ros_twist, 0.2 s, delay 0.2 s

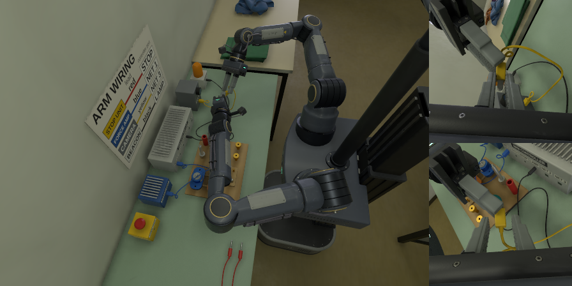R 459 -206 231, 20 71 -67, 77 -54 -34, 32. L 468 -172 223, 15 -96 -25, -28 20 -94, 13. Base. Camera 288 509 982, 19 -49 -85, -97 -22 -8

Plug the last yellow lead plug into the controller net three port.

right_twist: {linear: {x: 0.001, y: 0.002, z: 0.000}, angular: {x: 0.00, y: 0.00, z: 0.00}}
right_gripper: {position: 0.000}
left_twist: {linear: {x: 0.000, y: 0.000, z: 0.000}, angular: {x: 0.00, y: 0.00, z: 0.00}}
left_gripper: {position: 0.000}
cmd_vel: {linear: {x: 0.000, y: 0.000}, angular: {z: 0.00}}
